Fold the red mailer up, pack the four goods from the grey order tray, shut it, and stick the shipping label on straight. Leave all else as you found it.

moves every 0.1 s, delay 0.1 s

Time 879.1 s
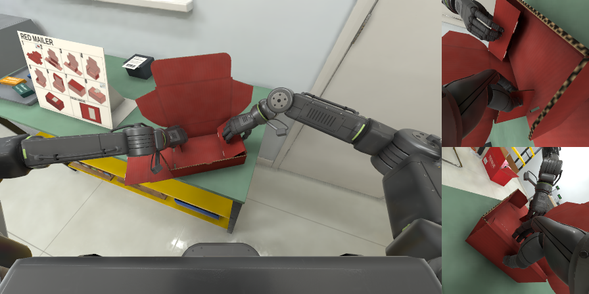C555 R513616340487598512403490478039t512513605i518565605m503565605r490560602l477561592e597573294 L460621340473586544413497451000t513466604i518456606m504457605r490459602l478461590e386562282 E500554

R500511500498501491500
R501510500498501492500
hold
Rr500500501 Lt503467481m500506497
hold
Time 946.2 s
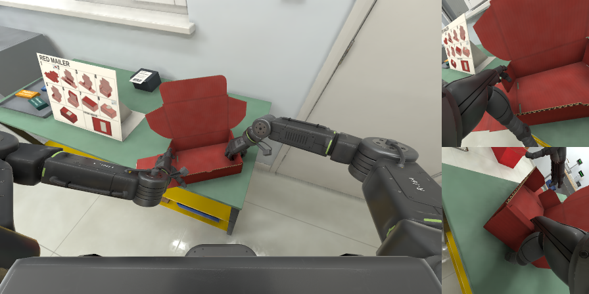C555 R517647342508599511401510486028t512520605i517559605m503564606r490560602l477560592e589581297 L462633320531593521548504412081t513531589i524379580m514406596r489389588l474395570e391564289 E500554

R499505499498499500500i502529498m500503501r500497500
R499504499498499501500
R500503499498499501500m500501500r500496500
R500501499498499501500i501513498
R501498499498498501500i500491502m500501500
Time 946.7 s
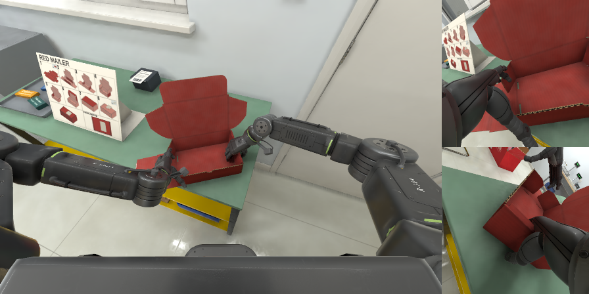C555 R517647341506599508401507485041t512520605i519584604m503564606r489559602l477560592e589582296 L462633319531593521548504412081t513531589i524379580m514406596r489389588l474395570e391563288 E500554

R502496499498498501500i499477503m501500500
Ri499475501m500499499r501499499
Ri499481500m500496499
Ri499506499m500495499r501498500
Ri500506500m500495500r500500501
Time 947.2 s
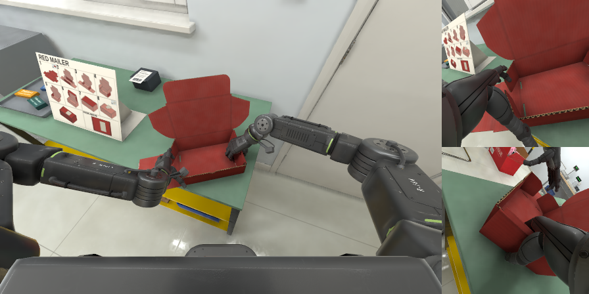C555 R517646341504600506402505482030t512520605i518562606m503563606r490558602l477560592e589582296 L462633319531593521548504412081t513531589i524379580m514406596r489389588l474395570e391563288 E500554

Ri500501500
Ri500492500
Ri500495500m500495500r500500499l500496500
Ri500493500m500499500
Ri500493500l500495500
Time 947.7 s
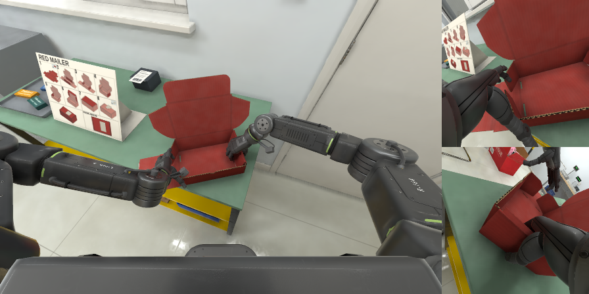C555 R517646341504600506402505482027t512520605i518562606m503559606r490558603l477559592e589582296 L462633319531593521548504413081t513531589i524379580m514406596r489389588l474395570e391563288 E500554

Ri500493499l500495500
Ri500492499l500495500
Rt501507499i500496499m500497499l500497500
Rt501514496i500494498m500495498r500499500l500499500
Rt502520494i499492497m500494498r500498500
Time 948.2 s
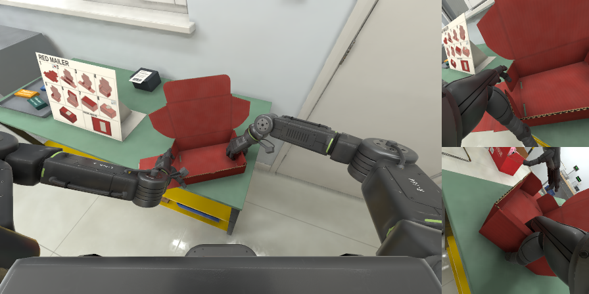C555 R517646341504600506402505482022t512521605i518554606m503558606r490558602l477552592e589582296 L462633319531593521548504412081t513531589i524379580m514406596r489389588l474395570e391563288 E500554

Rt501515495l500499500
Ri499491498m500497500r500498500 L500498499501502499500
Rt500506498i500491497m500497499l500498500 L500495500501505499500
Ri500491497m500496499r500498500 L500490500502509498500
Rt501508498i500491497l500498500 L500486501503513497500e482492480
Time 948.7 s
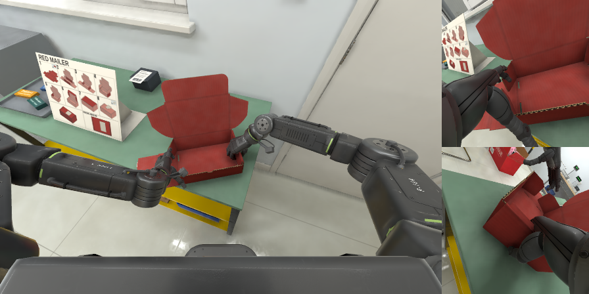C555 R517647341505600506402506482006t513533602i517550604m503552604r490556602l477552592e589582296 L462632319532592521546504411081t513531589i524379580m514406596r489389588l474395570e390563287 E500554

Rr500498500 L500483501504517496500
Rt501509497l500498500 L500481502505519495500
Rt501510496m501497499r500498500 L503481504506518497500
L510481506508517501500
Rl501498499 L518482507510515504500
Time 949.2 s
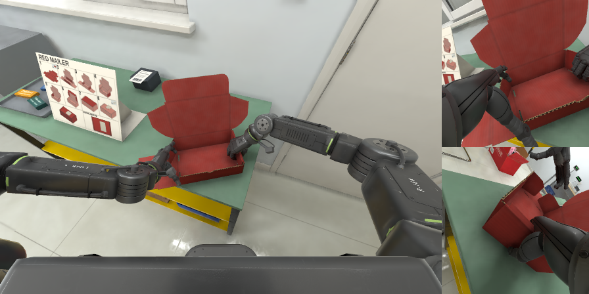C555 R517647341505600506402506482005t513532603i517549604m503551604r490553602l477550592e589582296 L462626320541590518525508404081t513531589i524379580m514405596r489389588l474395569e383559277 E500554

L522483508512514506500
Rt500510497m500497499r500498500 L525485507513513507500
L526486506513513508500
L531488504512514508500e520498526
L537492502511515508500
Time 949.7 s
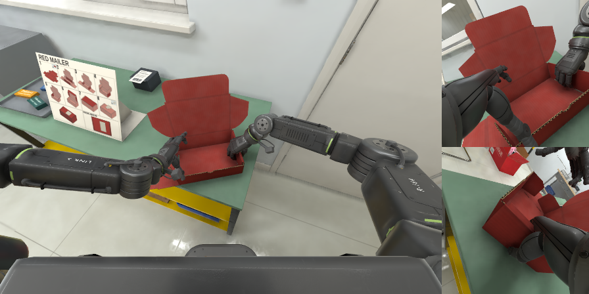C555 R517647341505600506402506482005t513532603i517549604m504550604r490551602l477549592e589582296 L471619323537590524503525403081t513531589i524379580m514405596r489389588l474395569e386557282 E500554

Rt500511496i500491498m500496499r500498499l500499500 L543496501510516507500e532500534
L546499500509516507500
L546499499509516507500
Rt500512496i499491497m500495498r500499500 L546499498509516508500e539500530
L546499498509516508500
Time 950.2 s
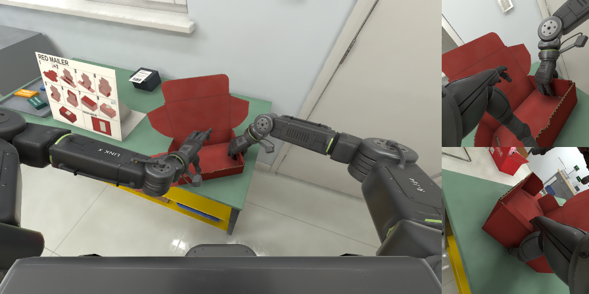C555 R517646341505600506402506482005t513532603i518549605m504550604r490550601l477549592e589581296 L488617325533590529478538410081t513531589i524379580m514405596r489389588l474395569e399557296 E500554

R500499499 L547500498509517508500e542496526
L543500498509515507500
L535499498507513505500
L524499499505509503500
L513499499
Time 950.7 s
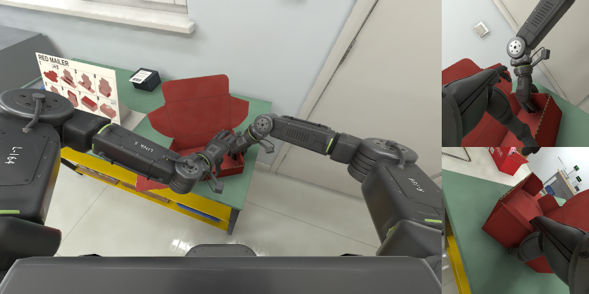C555 R517647341505600506402506482005t513531603i518548605m504549604r489550602l477549592e589582296 L506617324530589533454544423081t513531589i524379580m514405596r489389588l474395569e415557306 E500554

hold
hold
hold
hold
Lt515491506m501498500
Lt540467508m500490500r500498499
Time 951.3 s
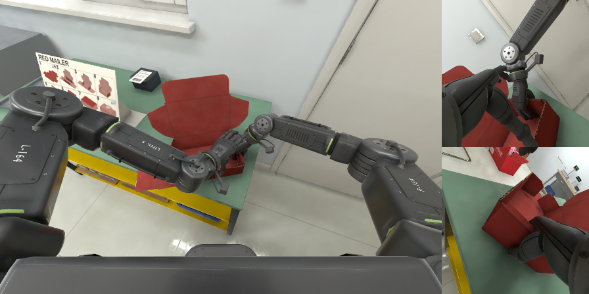C555 R517647341505600506402506482005t513531603i518548605m504549604r489550602l477549592e589582296 L510617324531589534450545426081t513531589i524379580m514405596r489389588l474395569e418557307 E500554

Lt555438498m497477497r498494497l498501501
Lt542416479m492473492r497493497l495501502
Rm500494498r500498500l501498499 Lt506412465m492479491r497494497l493502502
Lt481436471m493490494
Lt477466484i500501501m496496497r499498499
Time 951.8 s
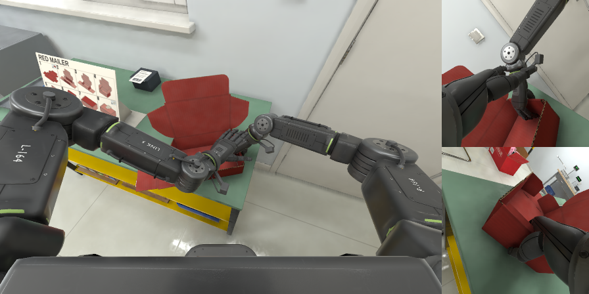C555 R517647341505600506402506482005t513531604i518548605m503549604r489550602l477549592e589582296 L510617324531589534450545426044t571434569i522379581m507376589r486381584l468396571e418557307 E500554

Rm500495497r500498499l501500500 Lt487492500i497510510m497504504
Lt493510509i492533523m498535517r500515511l500507506
Lt489524513i492560525m500575505r503560515l505536516
Rl499500500 Lt479534508i495568514m502581474r505583487l512564500
Lt472538499i499548503m502554459r505568463l513560476
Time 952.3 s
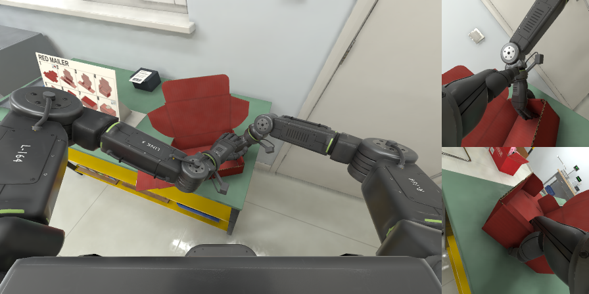C555 R517647341505600506402506482005t512531604i518548605m503549604r489549602l478549592e589582296 L510617324531589534450545426000t544429573i514421607m504428603r487416601l470417585e418557307 E500554

Li501523498r503531460l505537467
Lt486516495i500506499m501503487l504510475
Lt494504496i500503499r501501494l503501490
L500500499500499501500t498502497r500500496l501500495
L503502500501498502500t499502498i501504499
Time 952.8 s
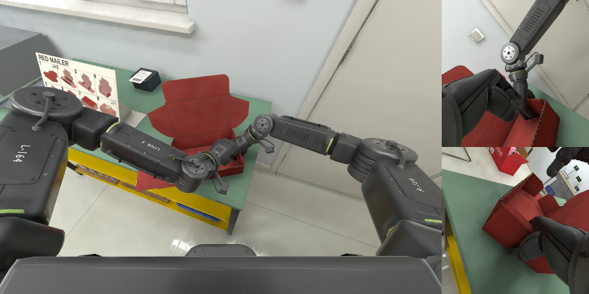C555 R517647341505600506402506482005t512531604i518548605m503549604r489549602l477549592e589582296 L510617324531589534450545426000t519461569i514457605m506463563r492467558l481468552e418557307 E500554

L507505500501496503500t499502499e517503506
L513509501502494504500
L517512501502492506500
L519514502503491506500
L519515502503491506500e539514507
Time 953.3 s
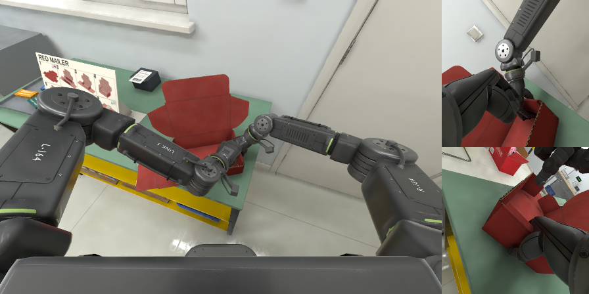C555 R517647341505600506402506482005t512531604i518548605m503549604r489549602l477549592e589582296 L514621325523590538454544423000t518463567i515460605m506463563r492466556l481468550e425559309 E500554

L514514502502493504500
L508511501
L503507500
hold
Rt500512496m501494497
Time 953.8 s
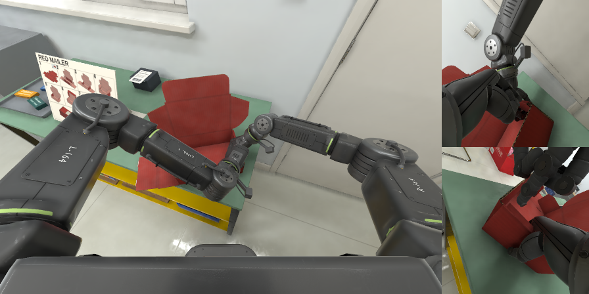C555 R517646341504600506402506482005t512531604i518548605m503549604r489549602l477549592e589582296 L518626326516590541457544421000t518463567i515460605m506463563r492466556l481468550e436564311 E500554

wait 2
L500501501
L500502502
L500503503
L500503502
L500504501
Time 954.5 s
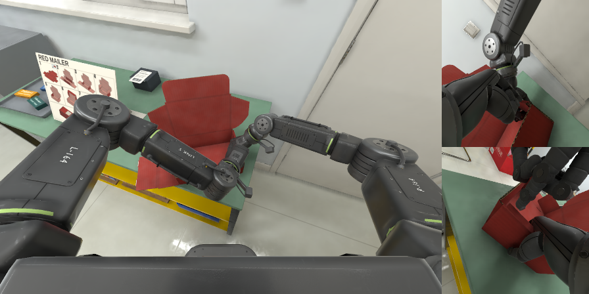C555 R517646341504600506402506482005t512531604i518548605m504548604r489549602l477549592e589582296 L519627327516590541457544421000t518463567i515460605m506463563r492466556l481468550e436565311 E500554

L500505500
L500505499
L500504499e498508498
L499503499
hold
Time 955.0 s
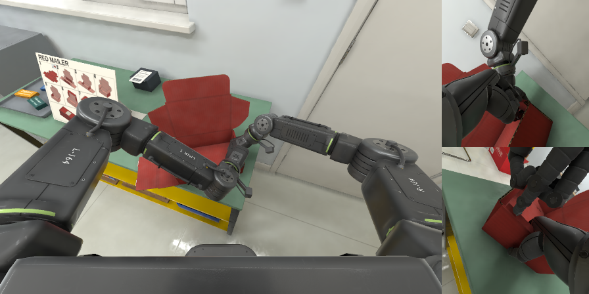C555 R517647341505600506402506482005t512531604i518548605m504548604r489549602l477549592e589582296 L519629328516590541457544421000t518463567i515460605m506463563r492466556l481468550e436567311 E500554

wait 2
L499502499i499501500
L499503499
L498504499
L498505499
L498506499i500502499
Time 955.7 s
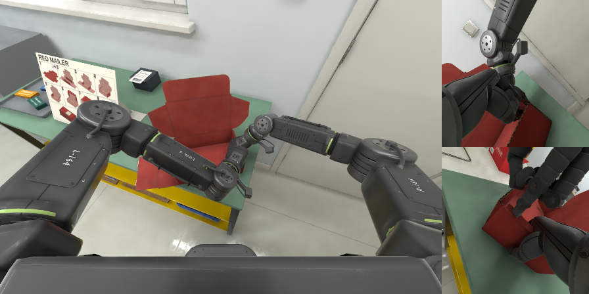C555 R517647341505600506402506482005t512531604i518548605m504549604r489549602l477549592e589582296 L519629328516590541457544421000t518463567i514458605m506463563r492466556l481468550e436568310 E500554

L498507499
L497508500
L497509500
hold
Li500505499
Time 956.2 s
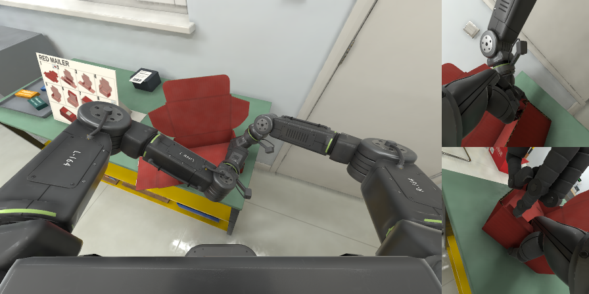C555 R517647342504600506402506483005t512531604i518548605m504548604r489549602l477549592e589582296 L519629328517589542457545421000t518463567i514456606m506463563r492466556l481468550e435568311 E500554

Li501506498
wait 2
L497506501i501507498
L497504501i501508498
Rt501513496r501498499 L497501501
L497499501i501509497
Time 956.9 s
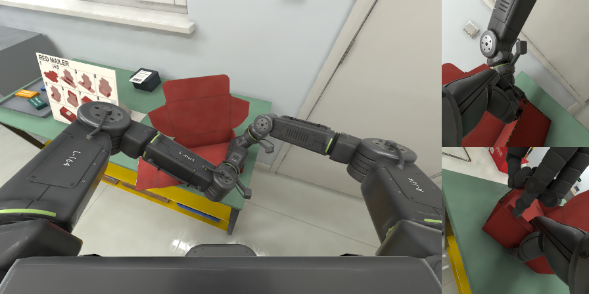C555 R517647341504600506402505482005t512531604i518548605m504549604r489549602l477549592e589582296 L519629328516589542457545421000t518463567i514457606m506463563r492466556l481468550e435568310 E500554

L497497500i501509497
R500498499 L498496499i501509497
L498496499i501507497
L497496498
L497499499
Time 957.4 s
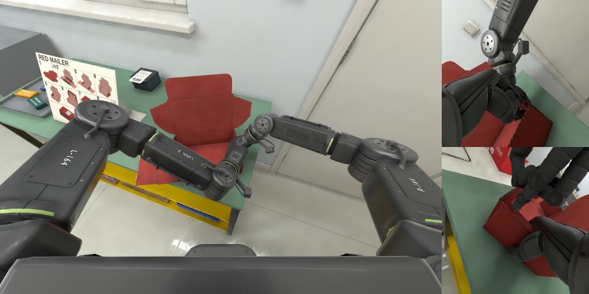C555 R517646341504600506402506482004t513531604i518548605m504548604r490548601l477549592e589582296 L518628328516590541457544421000t517463567i515465603m506463563r492466556l481468550e435568310 E500554

L498502499i500501500
L499503499i499496502
Li499495502
Rt500514495m500493497 Li499497501
L500501499i499497501
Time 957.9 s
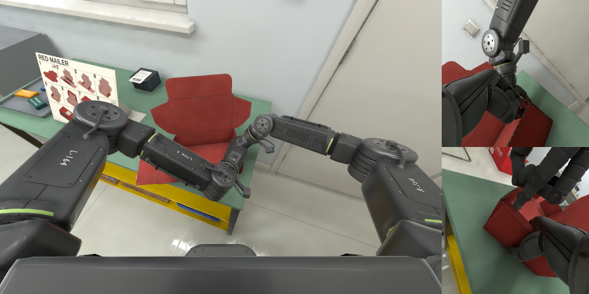C555 R517647341505600506402506483005t513531604i518548605m504548604r490548601l477549592e589582296 L518628327516590541457544421000t517463568i515463603m506463563r492466556l481468550e434568310 E500554

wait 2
L500501499i499497501
L499502499i499496501
L499503499
L499504499i499496501
L499505500e503500501
L500506500
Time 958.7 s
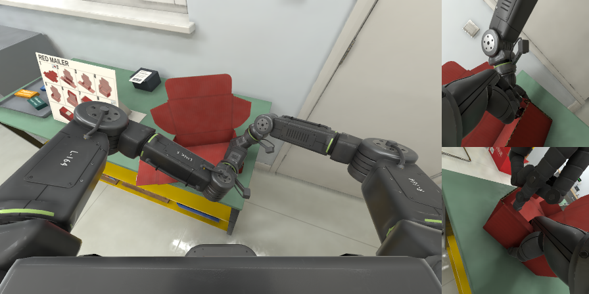C555 R517647341505600506402506483004t512531604i518548605m504548604r490548601l477549592e589582296 L518629327516590541457544421000t517463568i515462604m506463563r492466556l481468550e434568310 E500554

L500507500
L500508500
L499509500
Li499496501
hold
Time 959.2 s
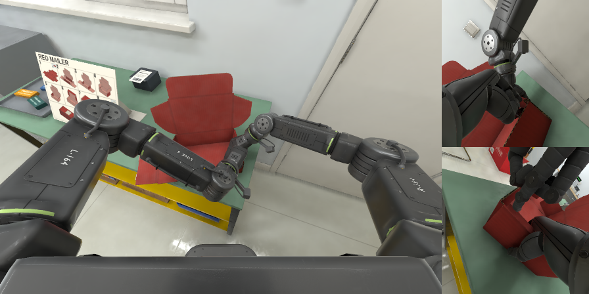C555 R517646342505600506402506483004t512531604i518548605m504548604r490548601l477549592e589581296 L518628327516589542458545421000t517463568i515460604m506463563r492466556l481468550e435567311 E500554

L499509501i499496501
hold
hold
Rr500501500 L500510502i499496501
L500511502
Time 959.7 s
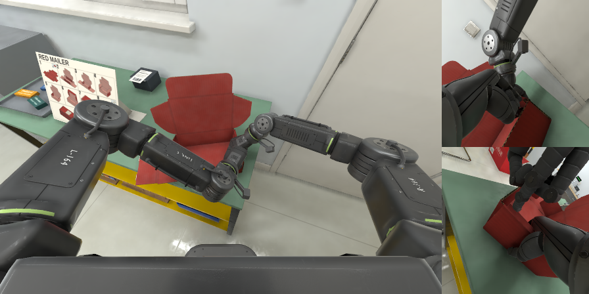C555 R517646342505600506402506483004t512531604i518548605m504548604r490548601l477549592e589581297 L518628327517589542458545421000t517463568i514459605m506463563r492466556l481468550e435567311 E500554

hold
L499512502
L498513502
L498514502
L498514502
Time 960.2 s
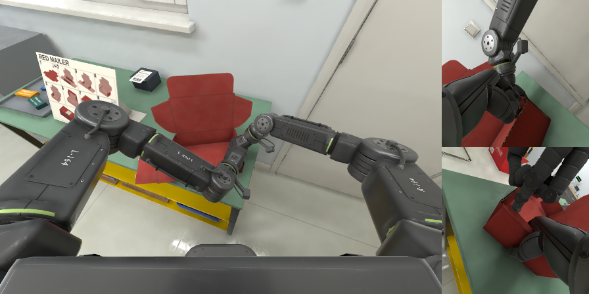C555 R517646342505600506402506483005t512530604i518548605m504548604r490549601l477549592e589582297 L518628327517589542458545422000t517463567i514459605m506463563r492466556l481468550e435568311 E500554

L499515502
L499516502
L499516502
Rt502515495
Li500499500
